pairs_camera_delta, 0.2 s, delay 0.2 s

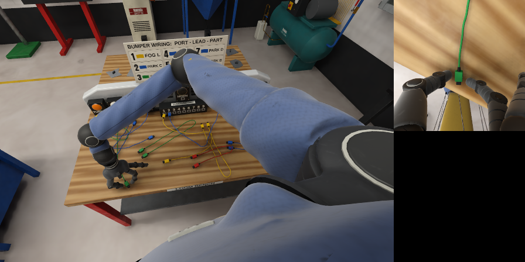R -365 262 892, 2 66 75, 79 -47 39, 81, tips 0 -28 177, 15 126 155, -15 26 178. Base. Head -30 53. Camera 1752, 0 -60 -80

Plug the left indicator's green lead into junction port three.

position x=+0 y=+0 z=+0 grip=-29 thumb thumb_x=+0 thumb_y=+12 thumb_z=+0 index index_x=+0 index_y=+0 index_z=+0 middle middle_x=+0 middle_y=-17 middle_z=-1 | base forward=+0 left=+0 turn_left=+0.0
